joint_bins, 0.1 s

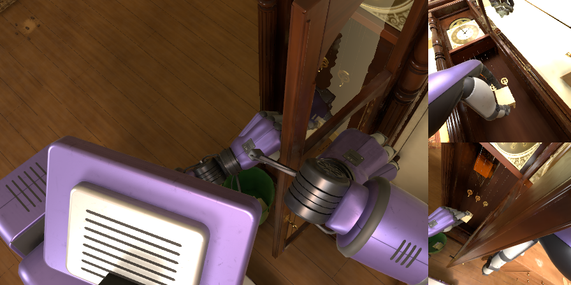R joints 107 25 -67 126 -102 112 -85, 557 -76 1215, 0 0 -100, 100 0 0, 168, tips 26 -18 216, 37 182 218, 7 183 219, -22 184 213, -49 181 180. L joints -4 11 -19 118 -24 -5 31, 740 128 886, 86 -31 -41, -39 14 -91, 45, tips 26 -32 218, 26 -127 220, 11 -79 110, -18 -74 98, -38 -74 89. Torso joints 430. Camera 161 -207 2264, 24 35 -91, 70 -71 -10

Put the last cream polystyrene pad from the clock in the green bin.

128 128 128 128 128 128 128 255 128 128 128 128 128 128 128 128 128 128 128 128 128 128 128 125 129 128 130 128 120 127 46 128 128 128 128 128 128 128 128 128 128 128 128 128 128 128 128
